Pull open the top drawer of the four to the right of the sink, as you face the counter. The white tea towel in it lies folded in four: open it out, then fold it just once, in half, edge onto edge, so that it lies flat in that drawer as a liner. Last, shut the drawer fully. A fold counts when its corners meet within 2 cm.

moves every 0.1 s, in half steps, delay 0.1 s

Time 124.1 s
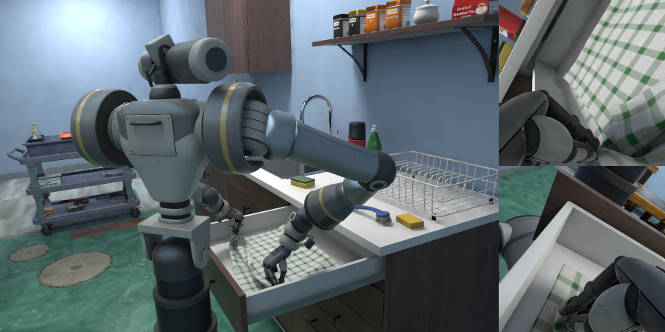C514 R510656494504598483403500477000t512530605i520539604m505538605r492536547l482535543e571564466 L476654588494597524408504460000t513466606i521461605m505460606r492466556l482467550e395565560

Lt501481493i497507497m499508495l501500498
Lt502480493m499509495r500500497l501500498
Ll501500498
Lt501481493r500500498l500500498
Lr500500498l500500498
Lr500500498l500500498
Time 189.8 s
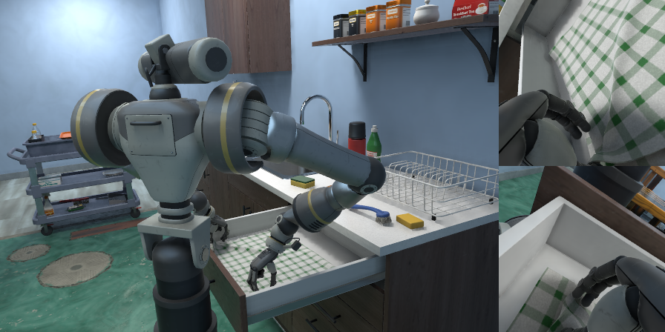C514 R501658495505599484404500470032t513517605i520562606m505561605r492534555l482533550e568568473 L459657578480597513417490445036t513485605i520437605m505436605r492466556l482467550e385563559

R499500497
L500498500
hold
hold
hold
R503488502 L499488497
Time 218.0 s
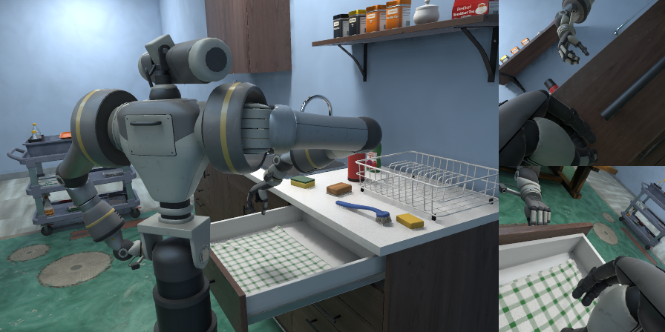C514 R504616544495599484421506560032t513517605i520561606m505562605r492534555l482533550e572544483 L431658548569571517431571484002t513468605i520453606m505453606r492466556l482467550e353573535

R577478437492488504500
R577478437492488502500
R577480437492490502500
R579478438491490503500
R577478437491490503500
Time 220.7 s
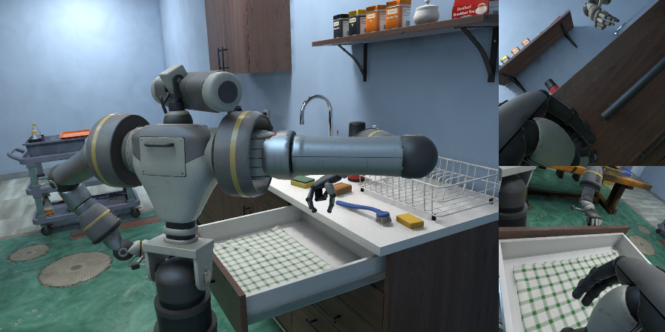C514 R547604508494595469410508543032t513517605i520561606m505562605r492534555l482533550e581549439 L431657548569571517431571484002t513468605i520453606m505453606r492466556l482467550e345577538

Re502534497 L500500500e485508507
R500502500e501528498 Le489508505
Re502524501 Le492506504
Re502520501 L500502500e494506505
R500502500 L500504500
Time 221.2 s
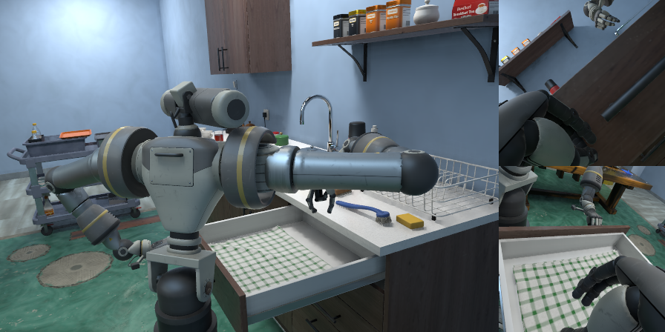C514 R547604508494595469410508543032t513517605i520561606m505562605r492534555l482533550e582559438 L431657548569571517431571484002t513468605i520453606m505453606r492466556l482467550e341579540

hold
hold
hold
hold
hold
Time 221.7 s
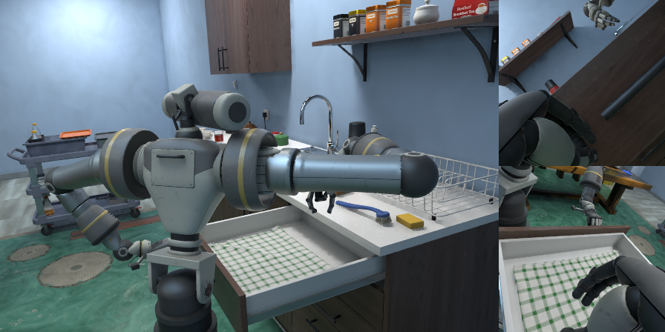C514 R547604508494595469410508543032t513517605i520561606m505562605r492534555l482533550e582559438 L431658548569570517431571484002t513468605i520453606m505453606r492466556l482467550e341579540

hold
L504500501504492498500
L513502502511486495500
L522502503516480491500
L530502509520476489500
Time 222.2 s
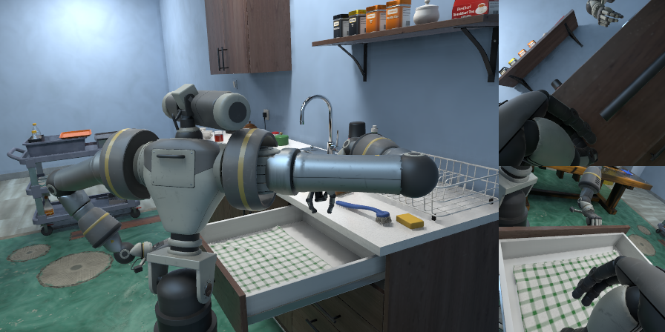C514 R547604508494595469410508543032t513517605i520561606m505562605r492534555l482533550e582559438 L433658549570566528436575483002t513468605i520453606m505453606r492466556l482467550e343583540

L546502517518476491500
L563502524515482493500
L579500533508490496500
L594500540i501497501m501494502
L599500544i501495501e549546534
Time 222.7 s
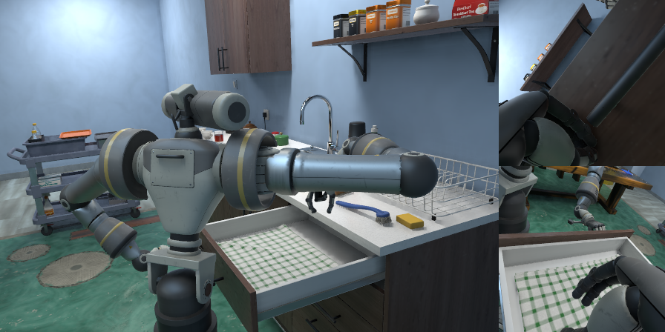C514 R546604508494595469410508543032t513517605i520561606m505562605r492534555l482533550e582559438 L451658556568558545443580483000t513468605i519456605m505457604r492466556l482467550e352597544

L595498541i501495501m501493502e553544536
L594498543m500493502e556540531
L594498543i501496501e561538527
L595496541m500494502e566536528
L595498541m500494502e568534528
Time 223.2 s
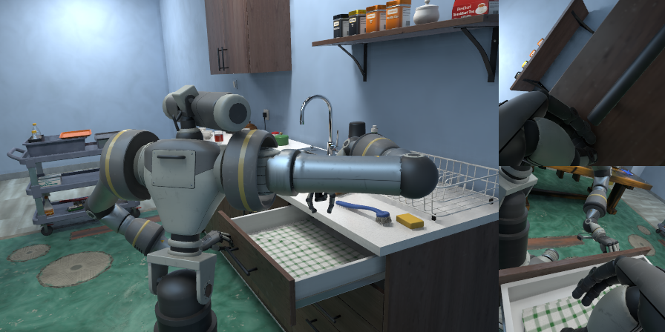C514 R546604508494595469410508543032t513517605i520561606m505562605r492534555l482533550e582560438 L476658567568558544443580483002t513468605i520453605m505454604r492466556l482467550e368608552

L594498543i501497501e572530525
L594498543m501494502e575526525
L594498540m501495502e579524523
L594498540e580520521
L594498540i500498501e584516519
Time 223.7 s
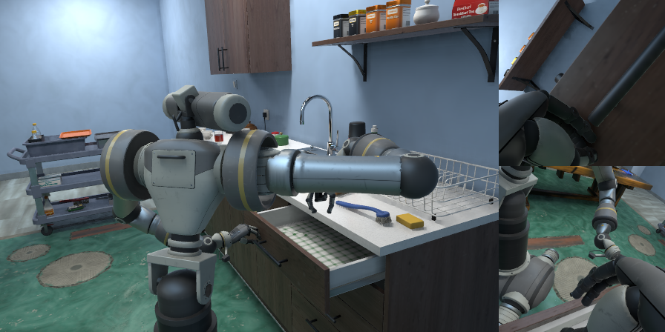C514 R546604508494595469410508543032t513517605i520561606m505562605r492534555l482533550e582560438 L502658578568558544443580483003t513468605i520452605m505452605r492466556l482467550e388615558

L594500540e586512516
L594500540m500496502e590508513
L593500542
L591500541i500499501
L585498539
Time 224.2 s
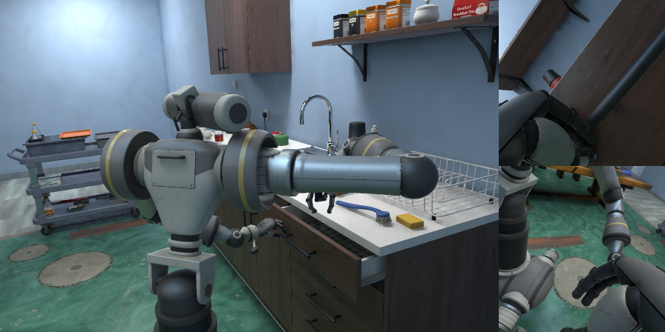C514 R547604508494595469410508543032t513517605i520561606m505562605r492534555l482533550e582560438 L527658589568558544443580483004t513468605i520452606m505452606r492466556l482467550e413618561

L572498533m500497501
L560500526m500498501
L545502519i500499500
L536502515i501499499
L530502513i500500499m501500500
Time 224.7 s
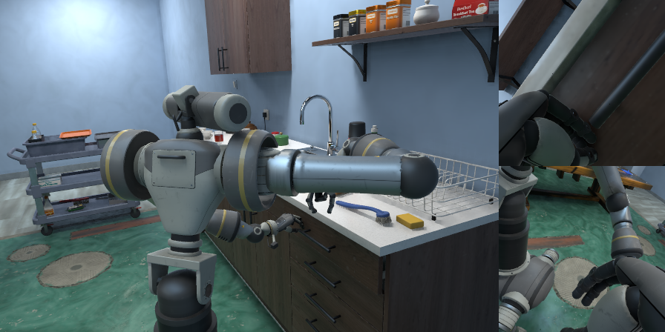C514 R547604508494595469410508543032t513517605i520561606m505562605r492534555l482533550e582560438 L542658596568558544443580483004t513468605i520452606m505451606r492466556l482467550e430616560

L526502511
L516500509i500501500m500501499
Lm499502499
hold
hold
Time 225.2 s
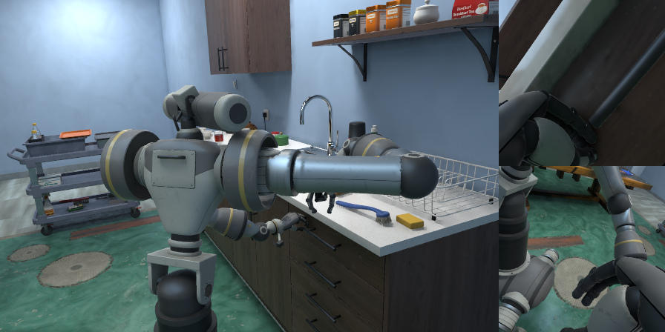C514 R547604508494595469410508543032t513517605i520561606m505562605r492534555l482533550e582560438 L546658597568558544443580483003t513468605i520453605m505452606r492466556l482467550e435615560

L504500501
L508500503
hold
hold
Lm501497501
Li500498501
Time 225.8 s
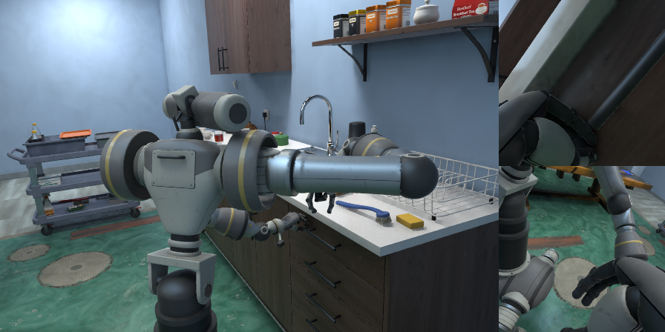C514 R546604508494595469410508543032t513517605i520561606m505562605r492534555l482533550e582560438 L546657598568558544443580483001t513468605i520455605m505455604r492466556l482467550e436614559

L502502501t500502500i500496501m501495501
L486494493t500505500i500491501m501490502
L465486483t500508500i500487500m501485501
L442478475t500510500i500488500m500488500e419506515
L427472469t500511500i500491500m499491500e407502516
L425470468t500511500i500491500m499492500e407498511
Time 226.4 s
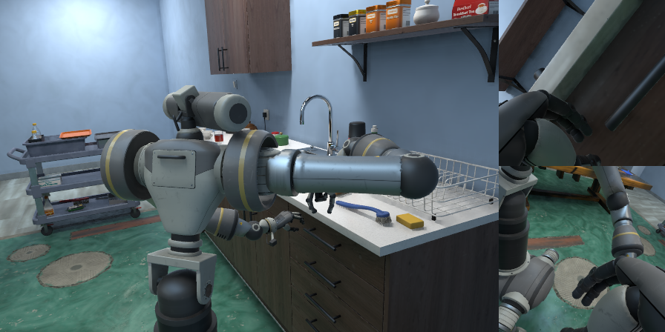C514 R547604508494595469410508543032t513517605i520561606m505562605r492534555l482533550e582560438 L535653593568558544443580483027t513479605i520440606m506439605r492466556l482467550e419616562

L429472469t500510500i500493500m500493500e418496507
L444478476
L461486483m500498500
L481492492
hold
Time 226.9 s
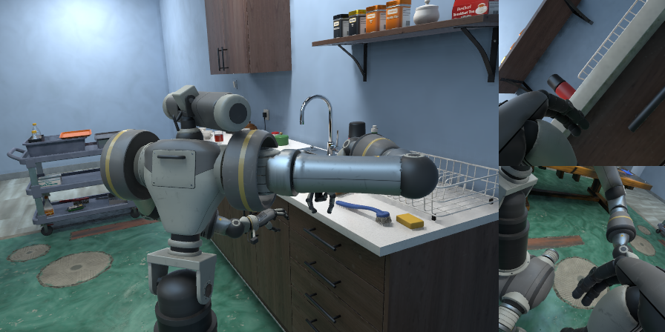C514 R547604508494595469410508543032t513517605i520561606m505562605r492534555l482533550e582560438 L522648587568558544443580483044t512489605i520433606m505432605r492466556l482467550e404615563

hold
hold
hold
hold
hold
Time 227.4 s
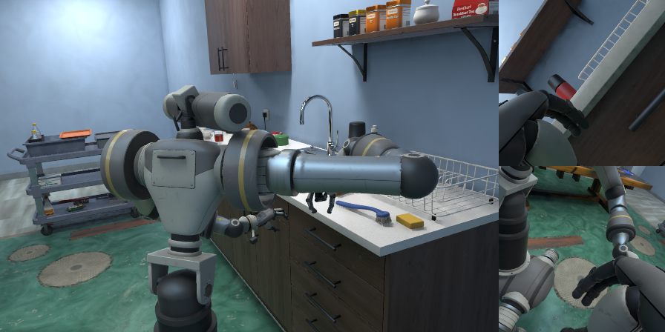C514 R547604508494595469410508543032t513517605i520561606m505562605r492534555l482533550e582560438 L522648587568558544443580483044t512489605i520433606m505432605r492466556l482467550e404615563

hold
hold
hold
hold
hold
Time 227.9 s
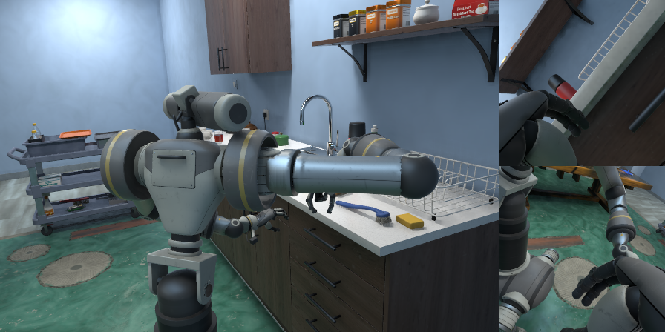C514 R547604508494595469410508543032t513517605i520561606m505562605r492534555l482533550e582560438 L522648587568558544443580483044t512489605i520433606m505432605r492466556l482467550e404615563

done
